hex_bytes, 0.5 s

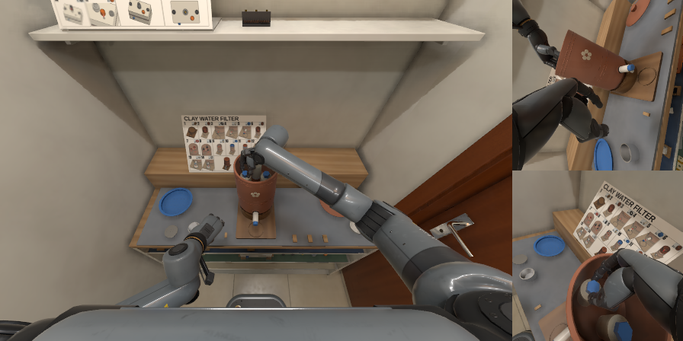R -40 539 446, -18 95 -27, -47 16 87, 10, tips 16 26 124, 25 62 125, 6 44 72, -13 41 64. L -165 622 238, -30 89 34, -58 12 -81, 20, tips 17 -21 124, 26 -72 125, 6 -44 74, -13 -40 66. Base. Head 0 50. Camera 875, 0 77 64, 100 0 0

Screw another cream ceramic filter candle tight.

7FA7E78006D48A8BF5FFF8118217EC8007CF7E98008017C27FF8017C7800800800800800800C9C800800800800800800800800800800800800800800800800800
